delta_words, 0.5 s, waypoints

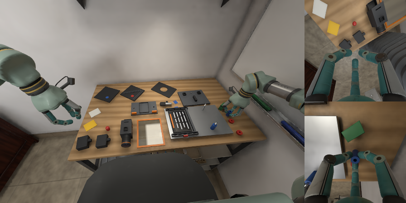R 485 544 432, 0 100 0, 91 0 -41, 16, tips 0 -16 146, 14 8 146, -14 8 146. L -321 367 267, 18 98 2, 98 -18 10, 20, tips 0 18 147, 16 -9 147, -15 -9 147. Base. Head -6 46. Camera 1365, 0 72 69, 100 0 0

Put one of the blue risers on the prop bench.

R left 1 down 5 close 15t500510495i488493494m511492494 L right 0 close 1t500500500i500500500m500501500 B500500500 E500499
